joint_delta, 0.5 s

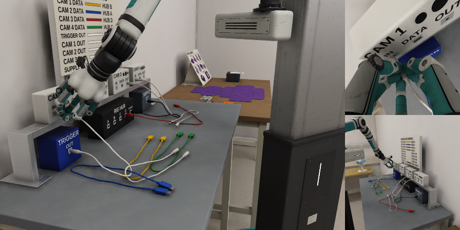R joints -95 65 79 -83 27 -57, 115 740 169, 41 51 -75, -55 -52 -66, 13, tips 0 -14 142, 10 -4 141, 11 9 143, -11 10 143, -10 -4 141. Torso joints 930. Base. Camera -721 847 401, 85 -45 -29, -47 -88 0

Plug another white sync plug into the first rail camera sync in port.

R498500500494506512487t500501499i499501499m493496496r507496496l502502499 B500500500
